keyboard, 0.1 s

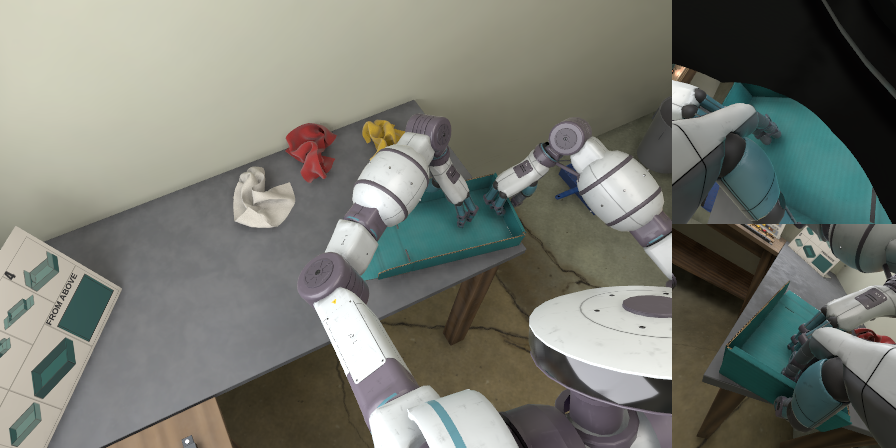R 409 1230 791, 1 100 -1, -97 1 -24, 6, tips 22 48 151, 30 74 153, 6 75 153. L 226 1231 797, -18 98 12, -84 -22 50, 119, tips 21 21 148, 30 -137 150, 6 -137 150. Base. Camera 2007, -3 85 52, 100 4 0

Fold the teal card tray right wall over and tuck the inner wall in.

R> d1 f1 x6 thumb 1 2 -1 index 0 -2 -1 middle 0 -1 -1 L> middle -1 -1 0
